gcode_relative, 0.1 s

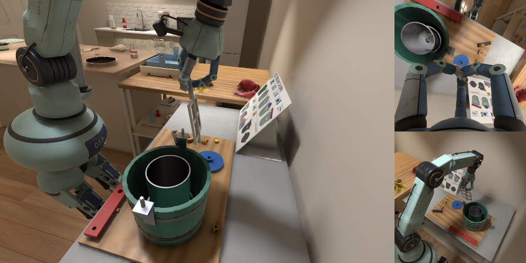R 457 -149 1136, -25 17 -95, 32 94 8, 7, tips 0 -17 132, 9 5 131, -4 5 133. Base. Camera 496 -586 1295, -3 83 -56, 100 6 4

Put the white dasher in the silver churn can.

G91 G1 X-9.6 Y-22.1 Z7.3 A0.6 B1.5 C-1.1 S0.0
